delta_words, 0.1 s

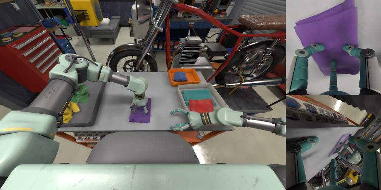R 190 558 226, -78 61 14, -60 -79 11, 88, tips 0 -52 146, 46 26 147, -45 26 146. L -17 592 337, 0 100 0, -99 0 -14, 56, tips 0 36 146, 31 -18 147, -31 -18 147. Base. Head 0 52. Camera 1490, 0 79 61, 100 0 0

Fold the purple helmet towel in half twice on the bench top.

R left 1 down 1 near 3 tipaway 0 open 1t500499500i500500500m500500500 L near 4 cw 7 tipleft 1 open 2t500500500i501501500m499499499 B500500500 E500500
